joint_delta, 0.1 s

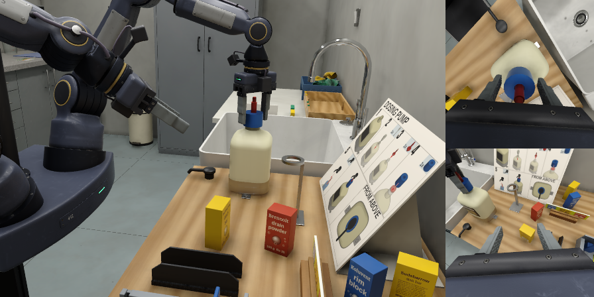R joints -61 -4 -34 131 -58 14 40, 421 -77 270, 69 39 -61, 48 -87 0, 66. L joints -22 35 -31 75 -3 72 134, 539 243 202, 0 0 -100, 68 73 0, 69. Torso joints 505. Base. Camera 618 -718 454, -15 93 -34, 98 17 3

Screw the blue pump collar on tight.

L476509461500521500646500 B500500500
